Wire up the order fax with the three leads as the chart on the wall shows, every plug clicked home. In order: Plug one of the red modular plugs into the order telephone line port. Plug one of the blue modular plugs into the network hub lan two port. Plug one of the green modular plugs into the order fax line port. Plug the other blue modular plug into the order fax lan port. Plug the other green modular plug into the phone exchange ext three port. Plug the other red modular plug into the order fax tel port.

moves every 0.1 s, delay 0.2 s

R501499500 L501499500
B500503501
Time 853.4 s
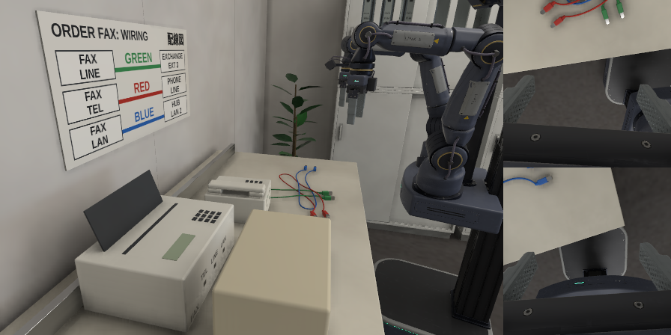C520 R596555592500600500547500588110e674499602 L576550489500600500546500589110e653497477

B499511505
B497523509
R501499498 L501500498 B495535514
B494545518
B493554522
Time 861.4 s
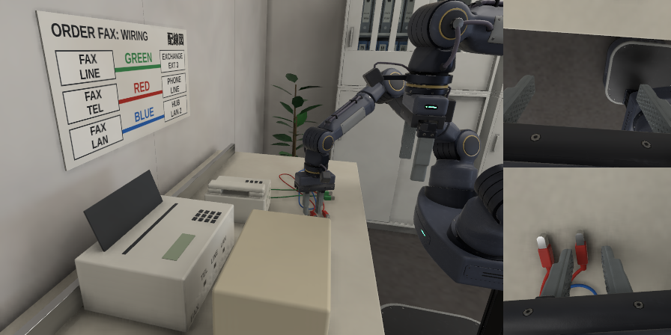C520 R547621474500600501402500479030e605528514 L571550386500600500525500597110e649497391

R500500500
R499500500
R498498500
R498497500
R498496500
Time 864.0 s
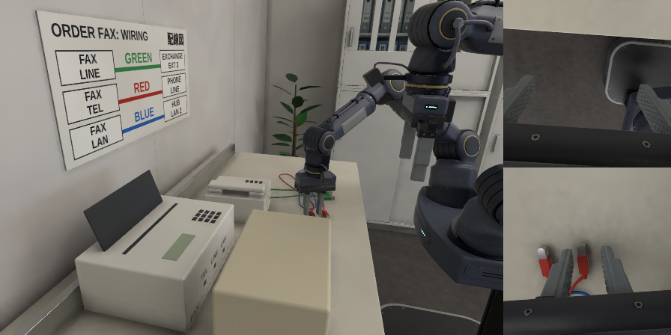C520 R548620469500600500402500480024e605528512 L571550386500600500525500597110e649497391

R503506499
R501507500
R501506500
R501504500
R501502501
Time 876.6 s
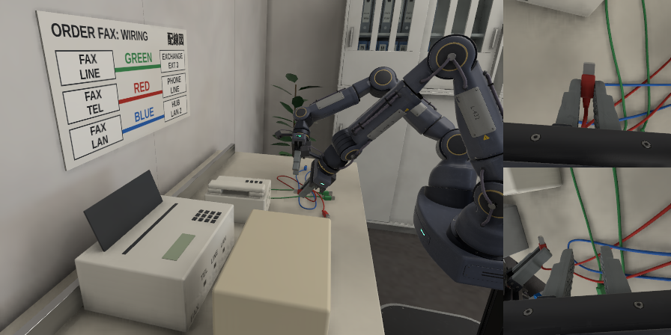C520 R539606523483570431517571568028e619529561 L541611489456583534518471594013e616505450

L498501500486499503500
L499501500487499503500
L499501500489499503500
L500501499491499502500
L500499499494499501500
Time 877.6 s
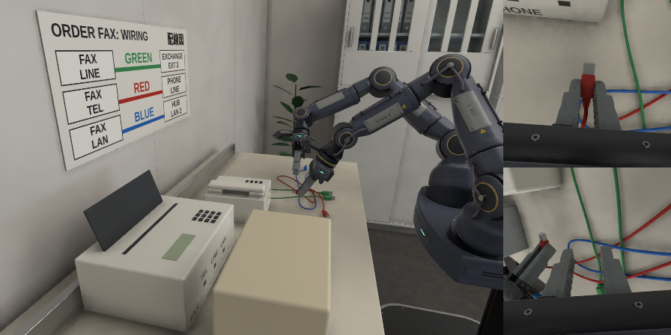C520 R539606523483570431517571568028e619529561 L539612490451587508516500599013e633516477

hold
R500500498 L501500498
R500500497
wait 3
L499499499
L497499498
L493500496
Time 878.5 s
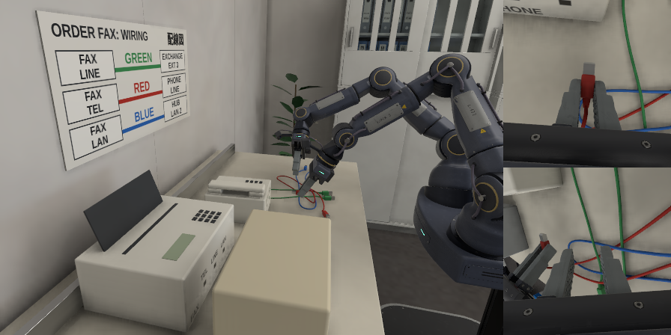C520 R539606523483570431517571568028e619529560 L539612490451587508516500599013e632516477

L490501494
L487502493
L485503492
L484503492
L483503492
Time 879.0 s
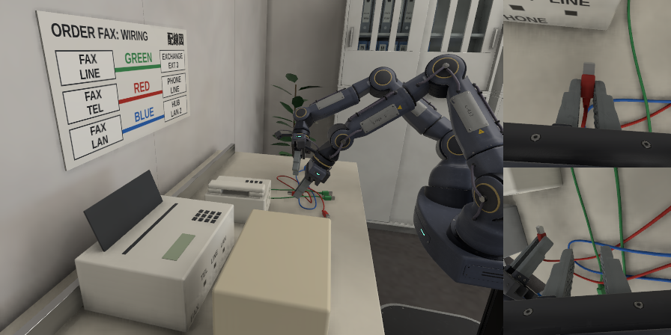C520 R539606523483570431517571568028e619529560 L535613488451587508516500599013e626517476

L484503492
L485503492
L487502495e489507502
L490500499e493508504
L493499501e495506503
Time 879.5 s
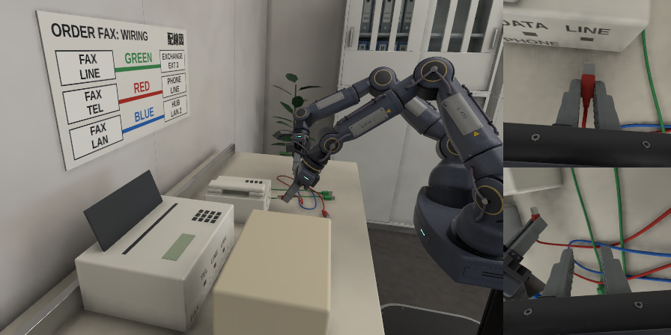C520 R539606523483570431517571568028e619529560 L526615484451587508516500599013e619519474

L494498501e495504501
L496499500
L497499499
hold
hold
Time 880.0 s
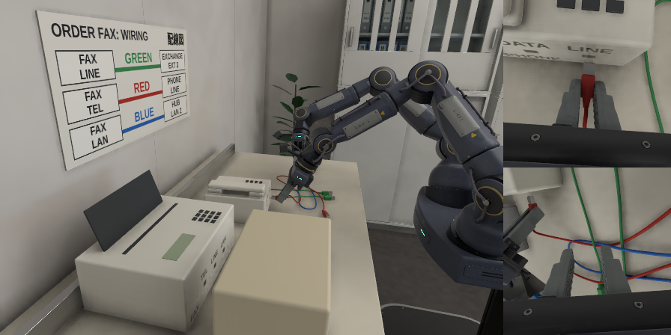C520 R539606523483570431517571568028e619529560 L522615485451587508516500599013e617521475

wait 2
L500500499
L499500499
L498500499
L498499499
L498499499
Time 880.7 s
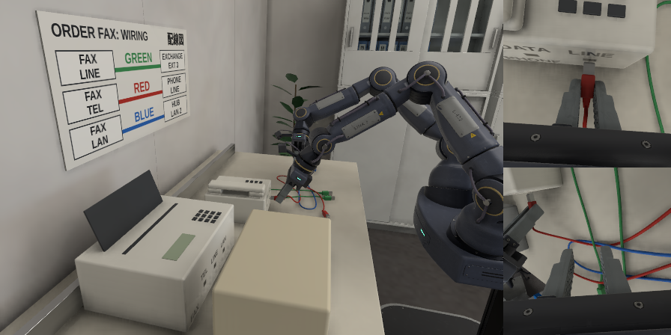C520 R539606523483570431517571568028e619529560 L521615484451587508516500599013e616521475

L497499500
L497499500
L497499500
L498499499
L498499499
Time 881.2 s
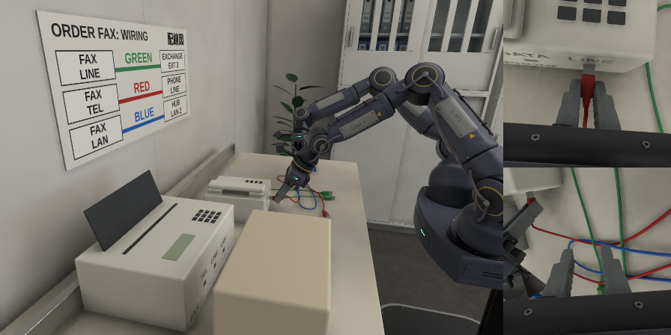C520 R539606523483570431517571568028e619529560 L520615485451587508517500599013e615522475

L498499499
hold
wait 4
L499499499
L498499499
hold
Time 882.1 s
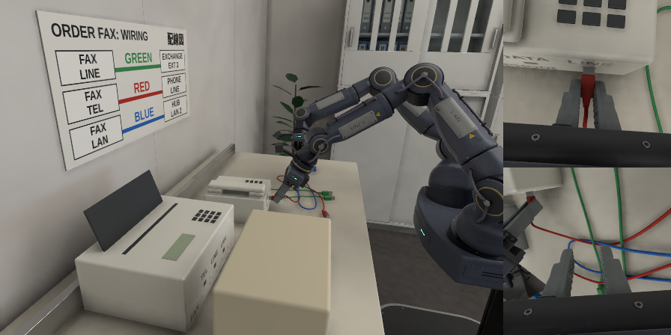C520 R539606523483570431517571568028e619529560 L520615485451587508517500599013e615522475

L497499499
L496499499
L495499499
L495499499
L495499500
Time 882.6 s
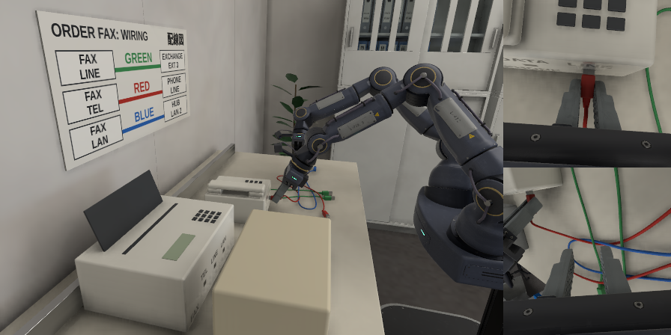C520 R539606523483570431517571568028e619529560 L519615485451587508517500599013e614523475

L495500500
hold
hold
hold
hold
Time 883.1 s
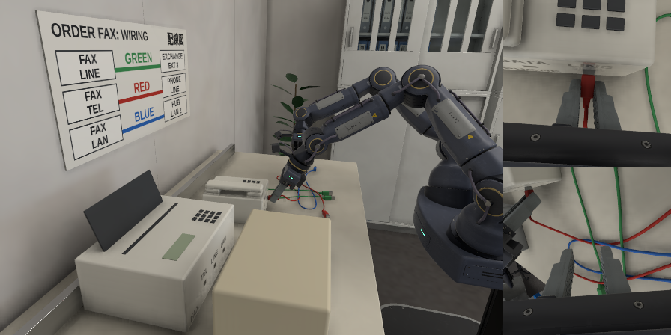C520 R539606523483570431517571568028e619529560 L517615485451587508516500599013e613524475

hold
R499498499501499502500
R496498498502498503496
R492496496504496506500
R488496495506494509494
R484494494507493512500
R481494494508492513500
R479493494508492513495
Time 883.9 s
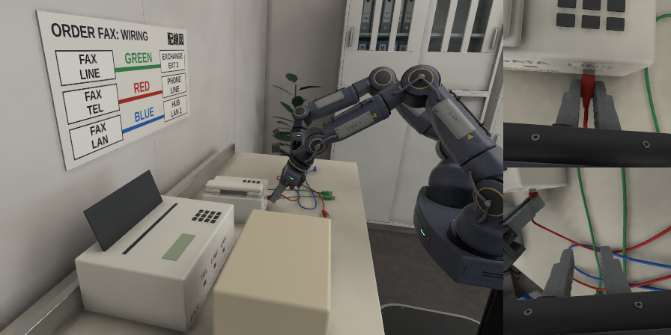C520 R535605521481573434505568573024e618529558 L517615485451587508516500599013e613524475

R478493492509492514500
R479493492508492514496
R480493493508492514500
R480493494508492514497
R479492494509492514496
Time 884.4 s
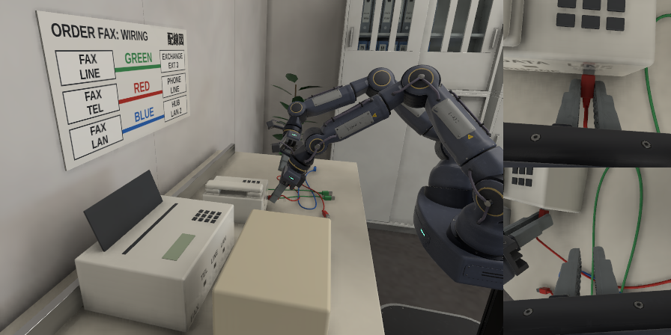C520 R524601518472576441479555581013e614530554 L517615485451587508516500599013e613524475

R480492493509492514500
R480492493509492514497
R481493493509491514500
R481493493508492514500
R481495490507493512500
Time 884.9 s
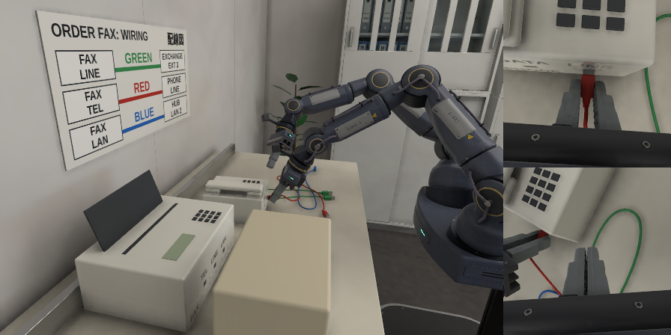C520 R513598515461576448456534583000e611531551 L517615485451587508516500599013e613524475

R479496486506494510500
R478497482504496507500
R479499480503497506500
R480500481503497505500
R480500481503497505500
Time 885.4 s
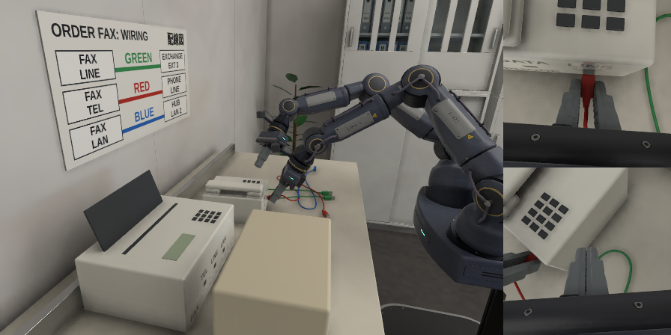C520 R502596509454574451442517580000e605536545 L517615485451587508517500599013e613524475

R479499480503497505500
R480499480503498505500
R479499479503497506500
R480499481503497506500
R482500483502498505500
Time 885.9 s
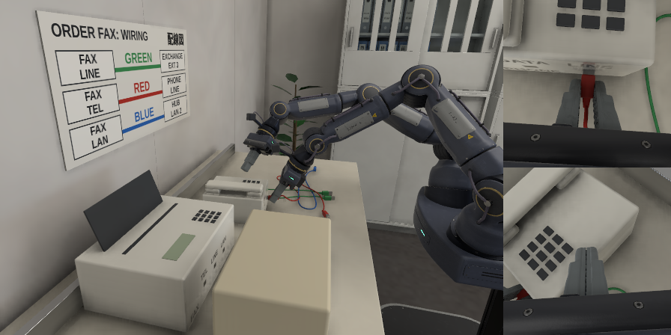C520 R491596499450572453437507577000e598545534 L517615485451587508517500599013e613524475

R486501486502499503500
R492505492
R497507497501500501500
R500508501500500501500
R501507500
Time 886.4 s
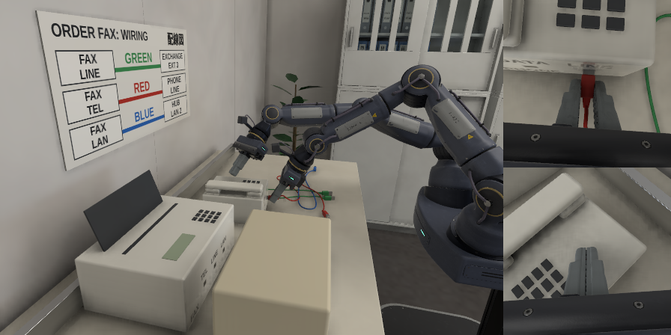C520 R484598492448571453434501575000e593554526 L517615485451587508517500599013e613523475

R501504500
R501502499
hold
hold
hold
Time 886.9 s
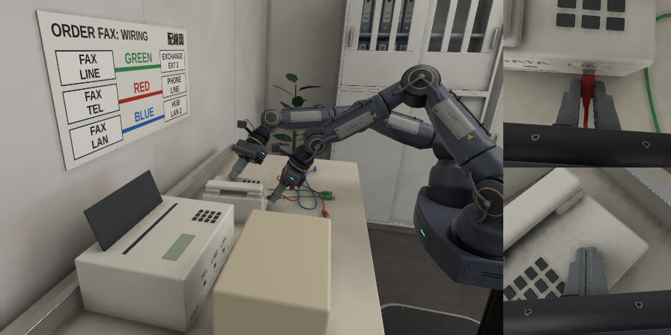C520 R483601493447571453434501575000e593554527 L517615485451587508517500599013e613524475

hold
hold
hold
R502499500
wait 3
R502500500
hold
R501501500
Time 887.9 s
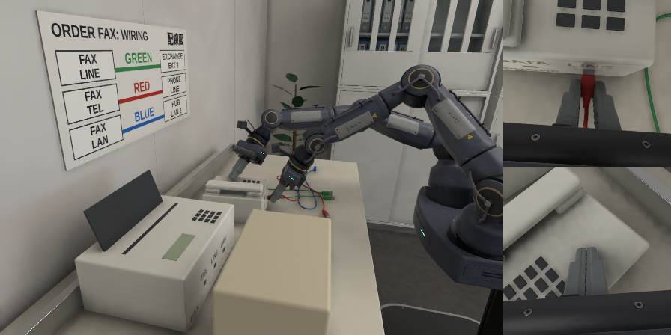C520 R484601493447571453434501575000e593554527 L517615485451587508517500599013e613524475

hold
R501502499
R502504499
R502505499
hold
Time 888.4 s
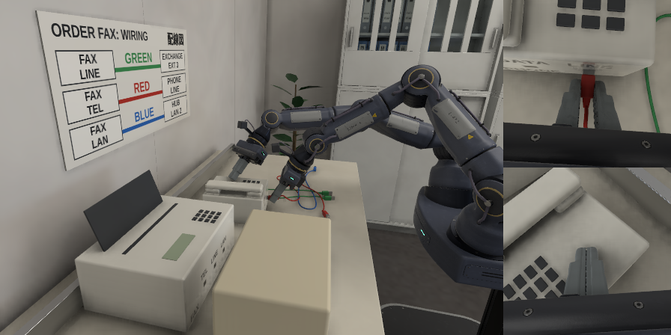C520 R484601493447570453434500575000e593554528 L517615485451587508517500599013e613524475

R501506499
hold
hold
hold
R502507499
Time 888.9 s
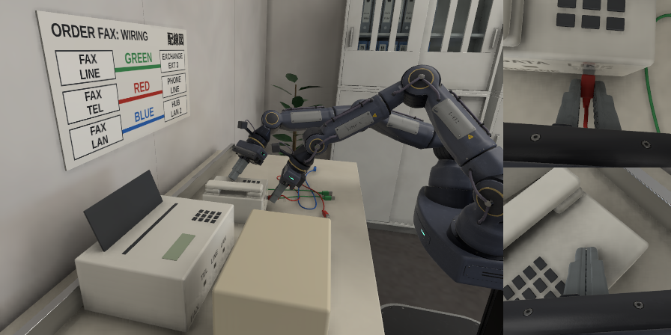C520 R483601493446570453434500575000e593554528 L517615485451587508517500599013e613524475

hold
R502508499
R502509499
R502510499 L499499499
R503511499
L498499499
hold
L497499499
L496499500
L495499500
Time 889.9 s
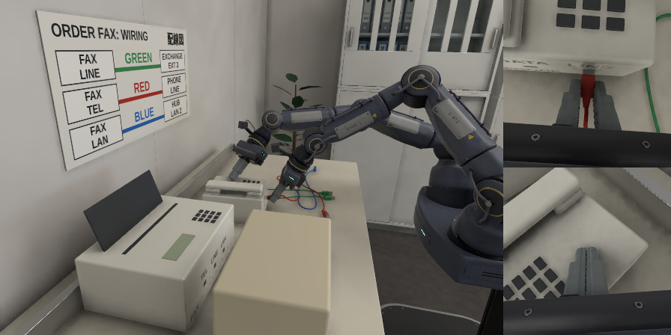C520 R483601493446569453434500576000e593554528 L517615485451587508517500599013e613524475

L494499500
L494499500
L494499501
hold
L496499501
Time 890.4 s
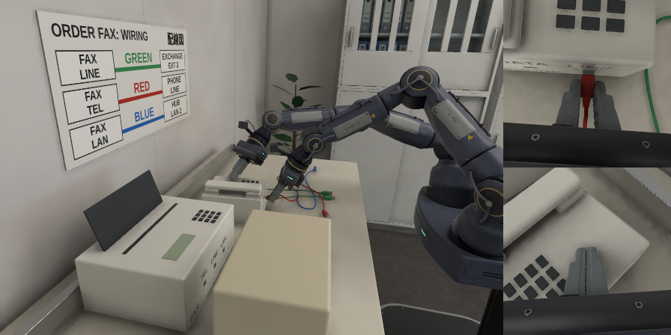C520 R483601493445569453434500576000e593554528 L516615485451587508516500599013e611525475

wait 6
L498499500
L499499500
L500500500
L501500499
L502500499
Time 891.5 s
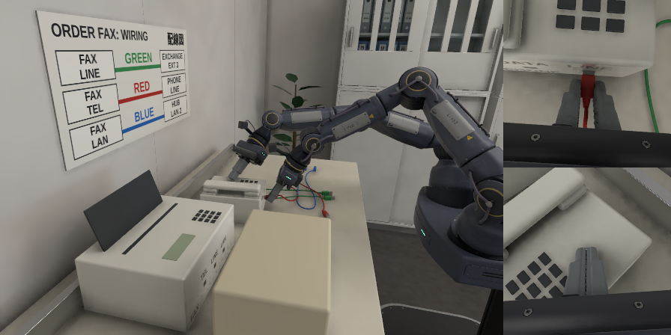C520 R483601493446569453434500575000e593554528 L515615486451587508516500599013e611525475

L503500499
L504500499
hold
L504500499
hold
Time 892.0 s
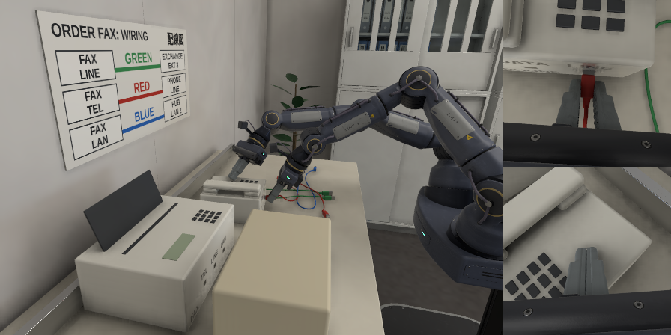C520 R483601493446569453434500575000e593554528 L515615485450586508516500599013e612524475

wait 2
R503510499
R503509498 L502499499
R502506498
R502503498 L501499499
R502498499
